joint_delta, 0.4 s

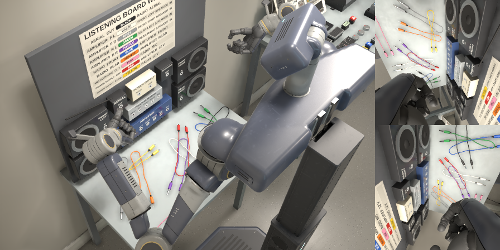R joints 82 50 -55 108 96 -92 138, 449 -249 544, 53 85 0, 0 0 -100, 13, tips 17 27 106, 18 66 108, 6 44 74, -10 40 66, -21 39 60. L joints 87 58 -65 108 102 -83 137, 449 248 544, 53 -85 0, 0 0 100, 12, tips 17 -28 106, 18 -66 108, 6 -44 74, -10 -40 66, -21 -39 59. Torso joints 785. Base. Camera -272 718 1571, 42 -45 -79, -71 -70 2

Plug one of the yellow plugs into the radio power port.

R496507505500505500507500t500500500i500500500m500500501r500500500l500500500 L497506505500505499506501t500500500i499500500m500500500r500500500l500500499 T473 B500500500
